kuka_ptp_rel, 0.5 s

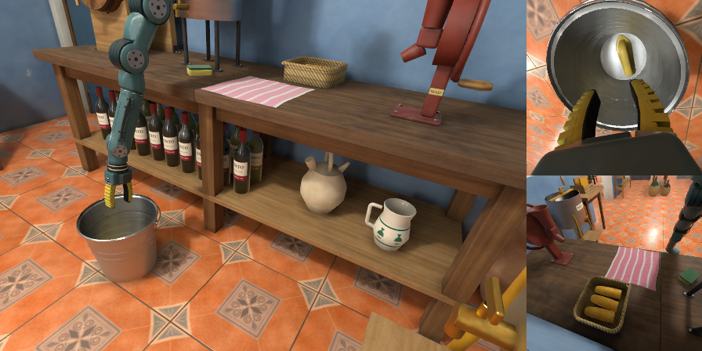R joints 73 40 -20 3 19 -13 60, 50 -293 293, 13 -16 -98, -48 85 -20, 53. Torso joints 187. Base. Camera 1064 -292 980, -73 45 -51, 49 87 7

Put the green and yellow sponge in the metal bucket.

PTP_REL {A1 0.10, A2 0.48, A3 -0.65, A4 -0.12, A5 0.33, A6 0.24, A7 -0.44}
GRIP(52.0)
SET_torso({t1 48.9})
